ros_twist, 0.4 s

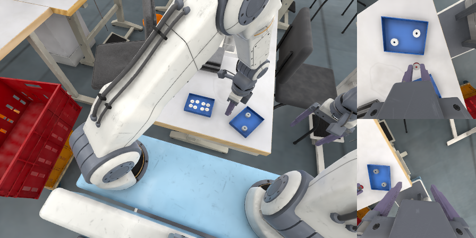R 557 -318 133, 0 0 -100, -52 -85 0, 80. L 622 -75 52, 0 0 -100, -94 35 0, 20. Camera 222 19 642, 45 14 -88, 29 -96 0

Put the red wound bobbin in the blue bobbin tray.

right_twist: {linear: {x: 0.000, y: 0.000, z: 0.000}, angular: {x: 0.00, y: 0.00, z: 0.00}}
right_gripper: {position: 0.080}
left_twist: {linear: {x: -0.016, y: -0.105, z: -0.051}, angular: {x: -0.01, y: -0.01, z: -0.29}}
left_gripper: {position: 0.015}
